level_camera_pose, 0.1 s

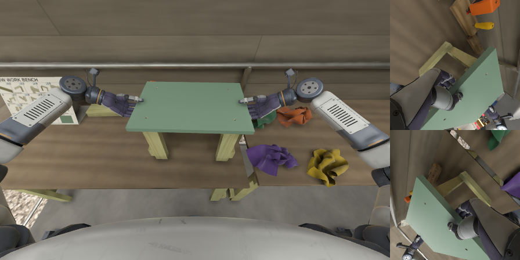R 193 368 425, -100 1 3, 1 96 26, 10, tips 21 40 123, 21 67 126, 4 63 127, -12 68 122, -27 70 110. L -229 371 436, 100 0 -1, -1 -96 -26, 10, tips 22 -39 122, 24 -66 125, 4 -61 126, -13 -68 121, -27 -70 109. Base. Head 0 52. Camera 687, 0 79 61, 100 0 0
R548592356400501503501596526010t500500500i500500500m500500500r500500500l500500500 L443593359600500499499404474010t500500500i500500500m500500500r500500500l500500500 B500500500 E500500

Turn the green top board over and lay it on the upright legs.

R548591356400500503501596526000t502537476i499475491m501481492 L443592359600499499499404473000t501462474i497525491m500517492r500501500 E499500
